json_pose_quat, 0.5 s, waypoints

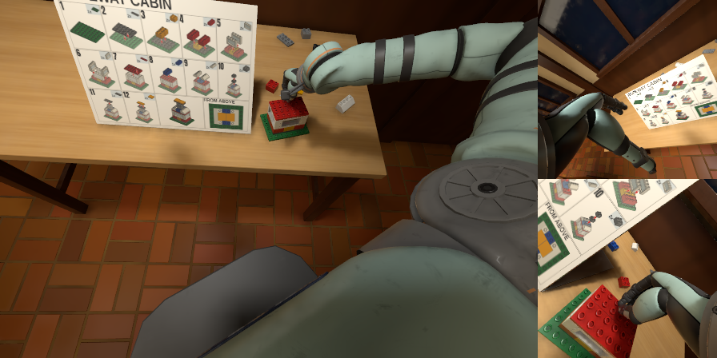R 509 -353 792, 0 0 -100, 97 -22 0, 0, tips 12 38 102, 17 44 104, 3 43 103. L 467 3 1178, 0 0 -100, -100 0 0, 81, tips 13 10 103, 18 -89 104, 3 -90 105. Base. Head -30 55. Camera 159 -37 1270, 31 -29 -91, -49 -87 11
{"right": {"position": [0.509, -0.353, 0.792], "rotation": [0.001, -0.782, -0.623, -0.002], "gripper": 0.000, "thumb": [0.012, 0.038, 0.102], "index": [0.017, 0.044, 0.104], "middle": [0.003, 0.043, 0.103]}, "left": {"position": [0.467, 0.003, 1.178], "rotation": [0.001, -0.707, 0.707, 0.000], "gripper": 0.081, "thumb": [0.013, 0.010, 0.103], "index": [0.018, -0.089, 0.104], "middle": [0.003, -0.090, 0.105]}, "base": [0.000, 0.000, 0.000], "head": [-0.524, 0.960]}

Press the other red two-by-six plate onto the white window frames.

{"right": {"position": [0.507, -0.352, 0.808], "rotation": [0.002, -0.782, -0.623, -0.001], "gripper": 0.003, "thumb": [0.013, 0.031, 0.104], "index": [0.018, 0.047, 0.105], "middle": [0.003, 0.047, 0.105]}, "left": {"position": [0.468, 0.003, 1.177]}, "head": [-0.522, 0.959]}
